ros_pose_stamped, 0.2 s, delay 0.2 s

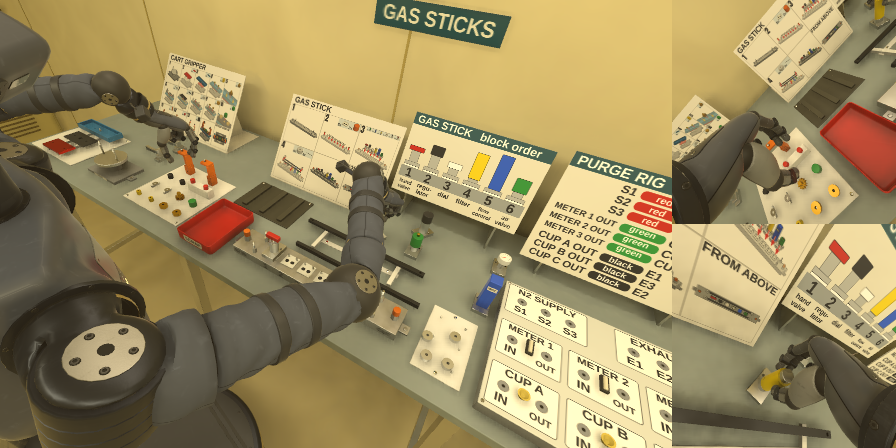R 739 -72 920, 0 -1 -100, 100 0 0, 22, tips 15 28 125, 24 65 126, 6 65 126, -10 40 66, -22 39 60. L 400 391 1034, -1 0 -100, -100 0 1, 43, tips 15 -18 125, 23 -76 126, 6 -75 125, -10 -40 66, -21 -39 59. Base. Camera 117 -455 1520, 56 49 -66, 71 -70 8
right_pose: {position: {x: 0.7387, y: -0.0721, z: 0.9197}, orientation: {x: 0.707, y: 0.708, z: -0.002, w: 0.004}}
right_gripper: {position: 0.0224}
right_thumb: {thumb_x: 0.0154, thumb_y: 0.0275, thumb_z: 0.1249}
right_index: {index_x: 0.0239, index_y: 0.0647, index_z: 0.1256}
right_middle: {middle_x: 0.0059, middle_y: 0.0652, middle_z: 0.1256}
right_ring: {ring_x: -0.0102, ring_y: 0.0401, ring_z: 0.0658}
right_little: {little_x: -0.0216, little_y: 0.0387, little_z: 0.0597}
left_pose: {position: {x: 0.4001, y: 0.3906, z: 1.0342}, orientation: {x: 0.708, y: -0.706, z: -0.002, w: 0.002}}
left_gripper: {position: 0.0427}
left_thumb: {thumb_x: 0.0150, thumb_y: -0.0177, thumb_z: 0.1246}
left_index: {index_x: 0.0233, index_y: -0.0756, index_z: 0.1258}
left_middle: {middle_x: 0.0061, middle_y: -0.0753, middle_z: 0.1252}
left_ring: {ring_x: -0.0098, ring_y: -0.0403, ring_z: 0.0660}
left_little: {little_x: -0.0210, little_y: -0.0394, little_z: 0.0592}
base: {forward: 0.0000, left: 0.0000, turn_left: 0.000}

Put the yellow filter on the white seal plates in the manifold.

right_pose: {position: {x: 0.7387, y: -0.0718, z: 0.9251}, orientation: {x: 0.707, y: 0.708, z: -0.002, w: 0.004}}
right_gripper: {position: 0.0051}
right_thumb: {thumb_x: 0.0175, thumb_y: 0.0539, thumb_z: 0.1150}
right_index: {index_x: 0.0217, index_y: 0.0507, index_z: 0.1210}
right_middle: {middle_x: 0.0060, middle_y: 0.0511, middle_z: 0.1197}
right_ring: {ring_x: -0.0102, ring_y: 0.0401, ring_z: 0.0613}
right_little: {little_x: -0.0202, little_y: 0.0391, little_z: 0.0554}
left_pose: {position: {x: 0.4003, y: 0.3907, z: 1.0341}, orientation: {x: 0.708, y: -0.706, z: -0.002, w: 0.002}}
left_thumb: {thumb_x: 0.0143, thumb_y: -0.0183, thumb_z: 0.1247}
left_index: {index_x: 0.0234, index_y: -0.0755, index_z: 0.1258}
left_little: {little_x: -0.0207, little_y: -0.0393, little_z: 0.0593}
